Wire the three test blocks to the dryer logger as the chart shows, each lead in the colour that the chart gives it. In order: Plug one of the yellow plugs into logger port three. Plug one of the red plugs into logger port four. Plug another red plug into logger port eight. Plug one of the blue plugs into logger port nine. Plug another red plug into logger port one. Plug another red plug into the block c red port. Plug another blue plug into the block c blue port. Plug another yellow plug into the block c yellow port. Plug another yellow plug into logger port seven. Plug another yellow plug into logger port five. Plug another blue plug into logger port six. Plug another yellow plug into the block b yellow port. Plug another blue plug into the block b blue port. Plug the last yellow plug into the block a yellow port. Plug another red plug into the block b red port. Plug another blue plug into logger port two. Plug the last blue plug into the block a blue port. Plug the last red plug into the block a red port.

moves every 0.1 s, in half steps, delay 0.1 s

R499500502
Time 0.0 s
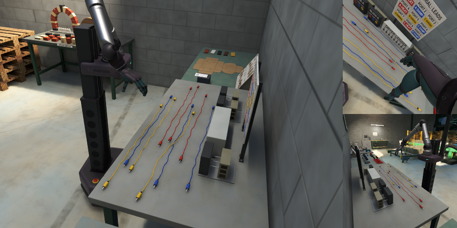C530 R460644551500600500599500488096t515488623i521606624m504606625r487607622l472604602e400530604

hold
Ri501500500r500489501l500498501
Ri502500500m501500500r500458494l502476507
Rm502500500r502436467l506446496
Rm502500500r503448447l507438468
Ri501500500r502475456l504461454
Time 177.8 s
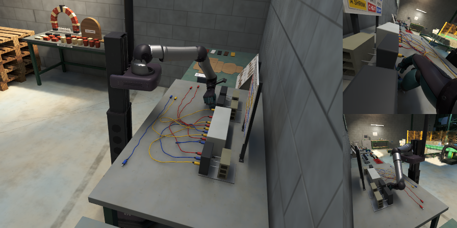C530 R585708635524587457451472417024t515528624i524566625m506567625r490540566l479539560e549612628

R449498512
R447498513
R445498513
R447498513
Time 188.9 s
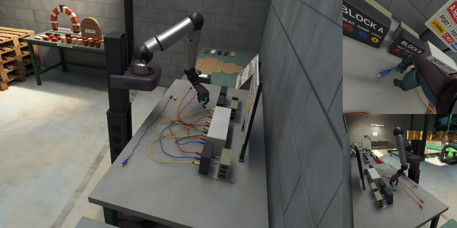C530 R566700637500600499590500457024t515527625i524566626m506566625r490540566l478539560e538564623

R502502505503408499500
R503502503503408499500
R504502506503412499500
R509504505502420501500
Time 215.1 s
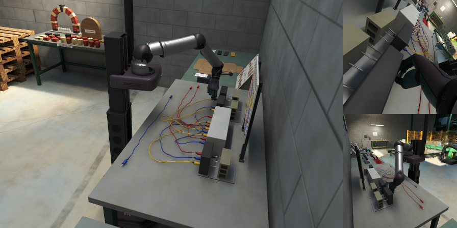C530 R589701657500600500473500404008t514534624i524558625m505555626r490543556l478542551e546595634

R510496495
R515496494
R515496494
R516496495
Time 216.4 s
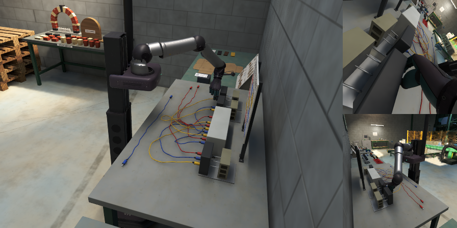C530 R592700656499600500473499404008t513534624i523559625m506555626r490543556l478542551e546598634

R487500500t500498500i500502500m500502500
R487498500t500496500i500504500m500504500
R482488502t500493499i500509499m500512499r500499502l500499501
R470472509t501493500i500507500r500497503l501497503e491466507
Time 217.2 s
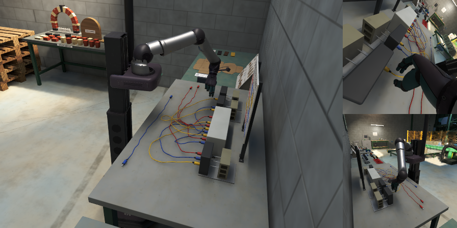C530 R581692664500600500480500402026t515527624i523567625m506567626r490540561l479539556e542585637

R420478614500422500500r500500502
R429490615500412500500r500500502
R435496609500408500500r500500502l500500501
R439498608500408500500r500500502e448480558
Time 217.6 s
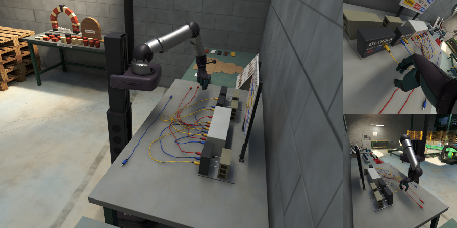C530 R570690681500600500522500402025t515527624i523566625m506566626r490540564l479539559e536581645

R439500608500408500500r500500502
R439500608500408500500
R439508610500410500500
R439518610500416500500
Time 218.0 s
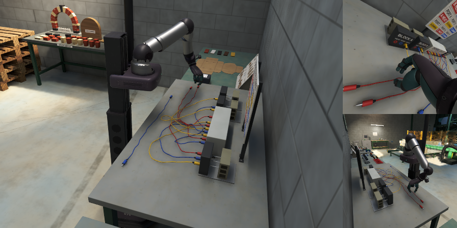C530 R559690703500600499574500433025t515527624i523566625m506566626r490540566l479539560e526577656

R446538594503430499500
R458552572503448499500
R475558542503470499500
R487554519
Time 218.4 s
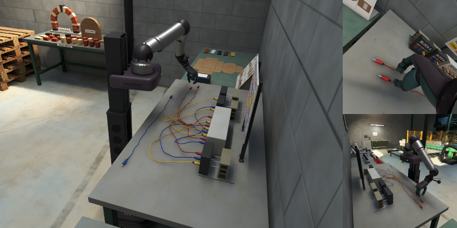C530 R551698717500600499593500462025t515527624i523566625m506566626r490540566l479539560e522583663

R494536504
hold
hold
R499498497500500500500
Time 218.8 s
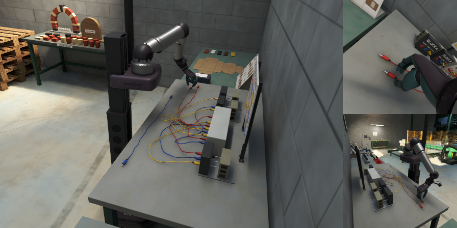C530 R550703717500600500593500464025t515527624i523566625m506566626r490540566l479539560e522586664

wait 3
R501512498
R501526498500498500500
R501536498
R499534497
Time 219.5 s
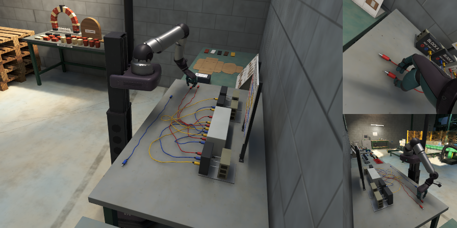C530 R551705717500600500593500464025t515527624i523566625m506566626r490540566l479539560e522589665

R499526497
R499516497
hold
hold
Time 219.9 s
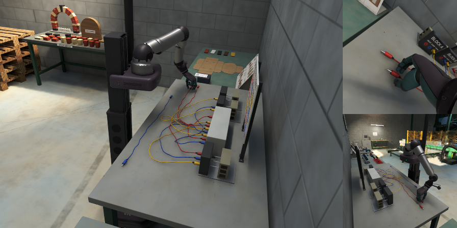C530 R551710717500600500594500465025t515527624i523566625m506566626r490540566l479539560e522592666

hold
Rt500504500i500495500m500495500
hold
Rt500505500i500495500m500494500
Rt500505500i500495500m500494500
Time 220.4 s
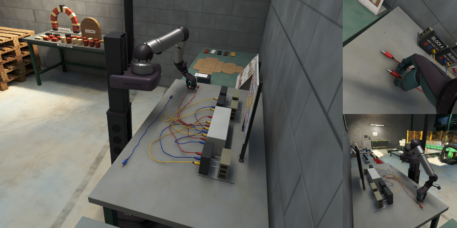C530 R551710717500600500594500465019t515529624i523562625m506562626r490540566l479539560e522592666

Ri500495500m500494500
Rt501505500i500495500m500494500
Rt501506500i500494500m500494500
Rt501503499i500498499m500499499
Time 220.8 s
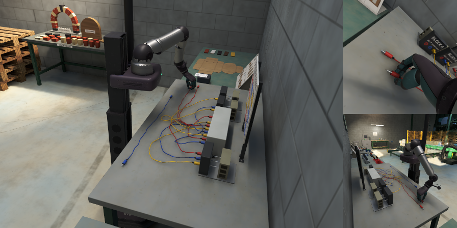C530 R551710717500600500594500465011t514531625i524558626m506555626r490540566l479539560e522592666

Rt501509497i499496498m500497498r500500499l500500499
Rt502516494i499494497m499495496r500500497l500500497
Rt502520493i498492497m499493496l501500497
Rr500500497
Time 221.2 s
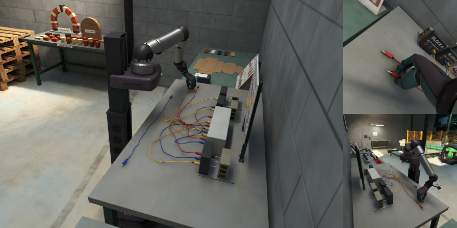C530 R551710717500600500594500465009t515532624i524557625m506554625r490540564l479539558e522592666

R499496497t502518494i498491497m500492496r500500497l501501497
R498490495
R498478495r500500497
R499464497r500500497l500500498
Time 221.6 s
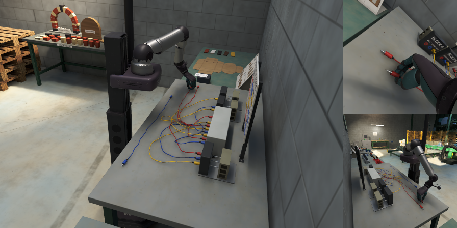C530 R551709717500600500594500465008t514533624i523557626m506554625r491540561l479540555e522591665

R500452494500504500500
R499440485500512500500r499501497l500500498e498458489
R502436463500524500500e501448479
R506440434500536500500
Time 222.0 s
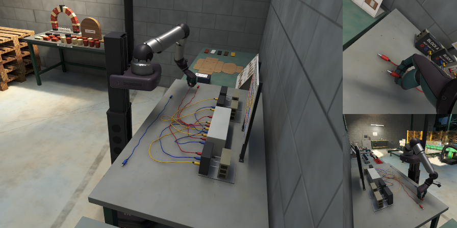C530 R551701716500600500592500461008t514533624i523557626m507554625r490541558l479540553e522584663

R509454400500552500500r500501499l500501499
R514472374500568500500
R515488357500582500500
R517498353500588500500r500502499l500501499
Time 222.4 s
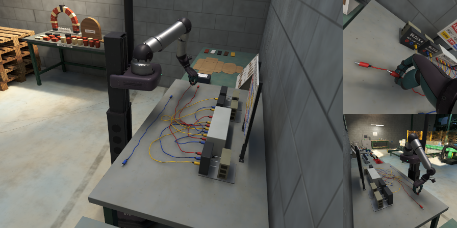C530 R553694699500600500575500434008t514533624i523557626m507554625r490542556l478541552e527576655

R517504353499592502500e541490442
R515506353499592502500
R516506349497592501500
R517508345498588499500
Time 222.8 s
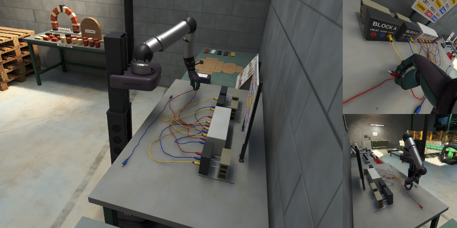C530 R556694677500600501537501407008t514533624i523557626m507554625r490543556l478542551e532574647

R517506352498578499500
R514506363500564500500
R511504388500546500500
R507504413499528502500
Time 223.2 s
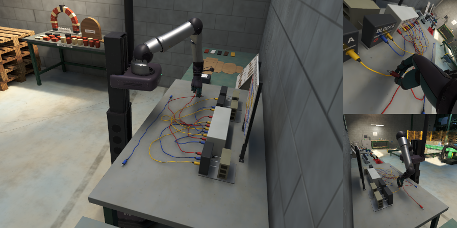C530 R560696650501600500487500401008t514533624i523557626m507554625r490543556l478542551e540572629

R504502444
hold
hold
hold
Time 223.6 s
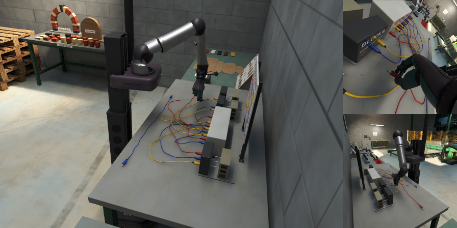C530 R561697641500600500478500402008t514533624i523557626m507554625r490543556l478542551e542572625

hold
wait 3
R516506491501506498500
R535512485501512498500
R559518476501516498500e518534489
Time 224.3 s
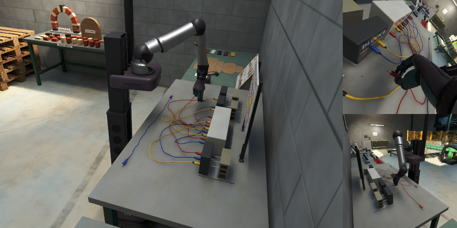C530 R563698640500600500476500403008t514533624i523557626m507554625r490543556l478542551e543573624

R570518474500516500500e519538488
R570512474500512500500
R563506477500508500500
R548502483
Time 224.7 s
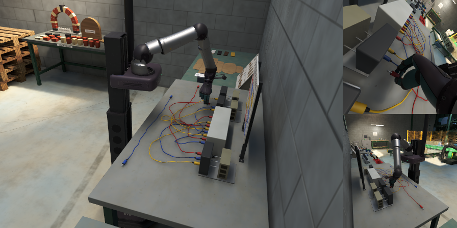C530 R575700636500600500468500405008t514533624i523557626m507554625r490543556l478542551e546579622

R536500487501502498500
R525500490
R520498492
R513498494
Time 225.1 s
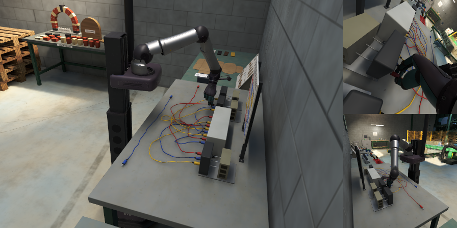C530 R581700634500600500467500406008t514533624i523557626m507554625r490543556l478542551e547581621

hold
hold
hold
R503498497t503519493i499490496
R510498495t503521493m499491496
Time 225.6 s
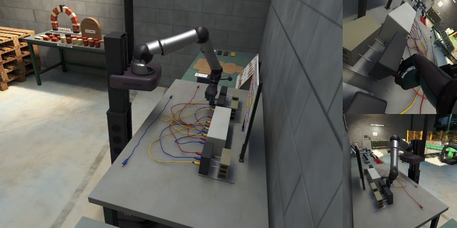C530 R582700634500600500467500405008t514533624i524557626m507554625r490543556l478542551e547582621

R515498494i498490496
R518496496
R520496496
R522496497
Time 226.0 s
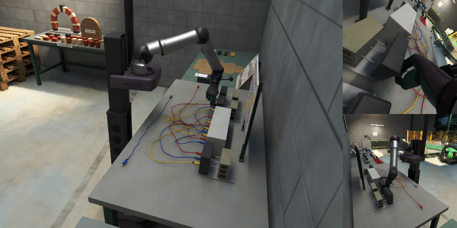C530 R584700633500600500467500405008t513533624i523557625m506555625r490543556l478542551e547583620

R525494496
R527494496
R522494497
hold
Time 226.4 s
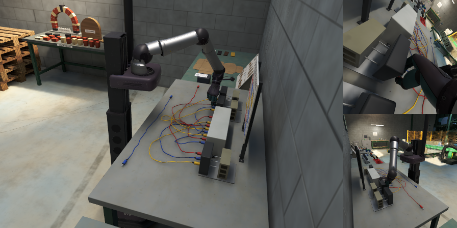C530 R586700633499600500467499406008t513534624i523558626m506555626r490543556l478542551e548585620

hold
hold
R503498499t502510497i499494498m500494497
R492500499t500499500i500499500m500499500
R489500501t500498500i500502500m500502500
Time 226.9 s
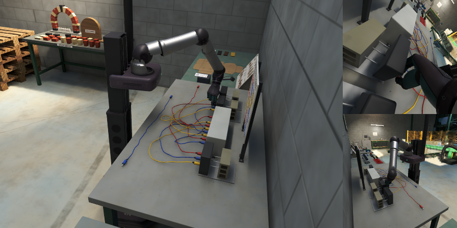C530 R585700633500600500467500406009t513534624i523558626m506556626r490543556l478542551e548584620

R489498501t500496500i500504500m500504500
R482488502t500493500i500509500m500512500r500499502l500499501
R470474507t501493500i500507499m500511499r500496504l501498505
R448456516500498500500t502497500m500507499r500499505l500499504
